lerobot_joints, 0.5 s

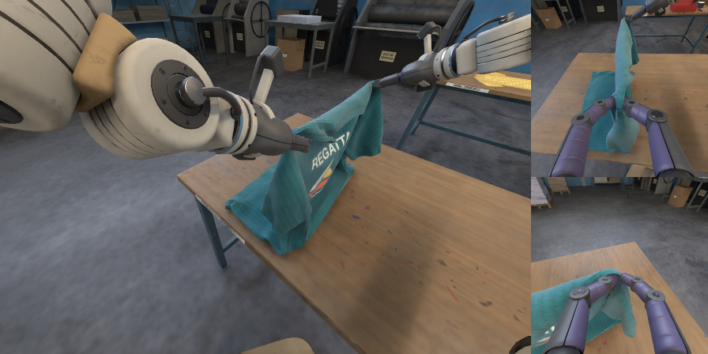R joints 110 69 -76 89 -61 -4 -171, 582 -453 320, 85 16 -51, 19 -98 0, 0, tips 0 -8 147, 0 8 149. L joints 124 2 -83 109 -58 -21 -118, 384 -139 318, 53 -67 -51, -79 -62 0, 0, tips 0 5 147, 0 -9 148. Torso joints 421. Base. Head -14 42. Camera 110 -23 496, 72 -18 -67, -24 -97 0
{"right_j1.pos": 109.6, "right_j2.pos": 69.2, "right_j3.pos": -76.4, "right_j4.pos": 88.8, "right_j5.pos": -60.6, "right_j6.pos": -4.4, "right_j7.pos": -171.3, "right_grip.pos": 0, "right_thumb_x.pos": 0.0, "right_thumb_y.pos": -7.7, "right_thumb_z.pos": 146.6, "right_index_x.pos": 0.0, "right_index_y.pos": 7.5, "right_index_z.pos": 148.6, "left_j1.pos": 124.1, "left_j2.pos": 1.6, "left_j3.pos": -82.5, "left_j4.pos": 109.3, "left_j5.pos": -58.4, "left_j6.pos": -20.6, "left_j7.pos": -117.8, "left_grip.pos": 0, "left_thumb_x.pos": 0.0, "left_thumb_y.pos": 5.3, "left_thumb_z.pos": 146.7, "left_index_x.pos": 0.0, "left_index_y.pos": -9.5, "left_index_z.pos": 147.8, "t1.pos": 420.6, "forward.pos": 0.0, "left.pos": 0.0, "turn_left.pos": 0.0, "pan.pos": -14.0, "tilt.pos": 41.9}

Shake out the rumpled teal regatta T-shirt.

{"right_j1.pos": 109.5, "right_j2.pos": 69.2, "right_j3.pos": -76.4, "right_j4.pos": 88.8, "right_j5.pos": -60.5, "right_j6.pos": -4.4, "right_j7.pos": -171.3, "right_grip.pos": 0, "right_thumb_x.pos": 0.0, "right_thumb_y.pos": 18.9, "right_thumb_z.pos": 130.7, "right_index_x.pos": 0.0, "right_index_y.pos": -33.4, "right_index_z.pos": 120.7, "left_j1.pos": 124.1, "left_j2.pos": 1.6, "left_j3.pos": -82.5, "left_j4.pos": 109.4, "left_j5.pos": -58.4, "left_j6.pos": -20.7, "left_j7.pos": -117.8, "left_grip.pos": 0, "left_thumb_x.pos": 0.0, "left_thumb_y.pos": -21.4, "left_thumb_z.pos": 130.4, "left_index_x.pos": 0.0, "left_index_y.pos": 29.1, "left_index_z.pos": 122.2, "t1.pos": 420.7, "forward.pos": -0.1, "left.pos": 0.0, "turn_left.pos": 0.0, "pan.pos": -14.0, "tilt.pos": 41.9}
